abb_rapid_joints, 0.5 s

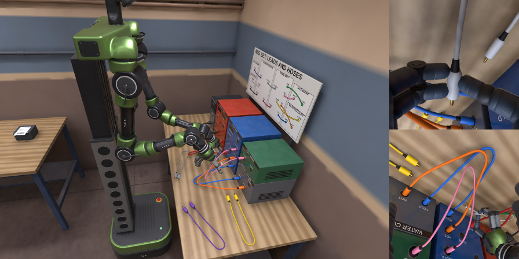R joints 13 -16 130 -8 -71 -142, 437 -281 261, 22 22 -95, -71 70 0, 126, tips 0 -75 146, 12 74 147, -12 74 147. L joints -27 12 68 -21 -40 -120, 567 -37 73, 9 -33 -94, 97 25 0, 8, tips 0 13 129, 12 -13 131, -12 -12 130. Torso joints 778. Base. Camera 164 -1067 1061, 19 80 -56, 98 -20 4
T_ROB_R: MoveAbsJ [13.1,-15.8,130.0,-8.2,-71.4,-142.3], vmax, fine, tool0;
T_ROB_R: g_MoveTo 126.1;
T_ROB_R: Set_thumb [0.0,-75.3,145.7];
T_ROB_R: Set_index [11.5,73.9,146.6];
T_ROB_R: Set_middle [-11.5,73.9,147.0];
T_ROB_L: MoveAbsJ [-26.8,12.2,67.6,-21.2,-39.5,-119.7], vmax, fine, tool0;
T_ROB_L: g_MoveTo 8.0;
T_ROB_L: Set_thumb [0.0,12.5,128.6];
T_ROB_L: Set_index [11.5,-12.8,130.7];
T_ROB_L: Set_middle [-11.5,-12.3,130.0];
Set_torso [777.6];
Set_base [0.0,0.0,0.0];

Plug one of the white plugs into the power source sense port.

T_ROB_R: MoveAbsJ [13.0,-15.8,129.9,-8.2,-71.4,-142.2], vmax, fine, tool0;
T_ROB_R: Set_thumb [0.0,-75.4,145.6];
T_ROB_R: Set_index [11.5,74.0,146.5];
T_ROB_R: Set_middle [-11.5,73.8,147.1];
T_ROB_L: MoveAbsJ [-25.7,-0.5,92.1,-10.7,-38.9,-115.6], vmax, fine, tool0;
T_ROB_L: g_MoveTo 0.0;
T_ROB_L: Set_thumb [0.0,8.4,126.5];
T_ROB_L: Set_index [11.5,-9.3,129.2];
T_ROB_L: Set_middle [-11.5,-10.2,129.2];
Set_base [0.0,-0.1,0.0];
